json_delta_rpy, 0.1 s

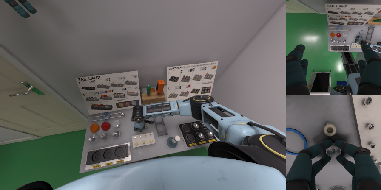R 350 -31 14, 0 0 -100, -94 35 0, 5, tips 19 -10 131, 19 11 131, -19 14 130, -19 -13 130. L 489 286 646, 0 0 -100, 0 -100 0, 112, tips 19 66 131, 19 -66 131, -19 -66 131, -19 66 131. Base. Head -10 54. Camera 125 -12 713, 58 -11 -81, -18 -98 0

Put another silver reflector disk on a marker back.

{"right": {"position": {"x": 0.3, "y": 0.3, "z": 1.2}, "grip": 0.00}}
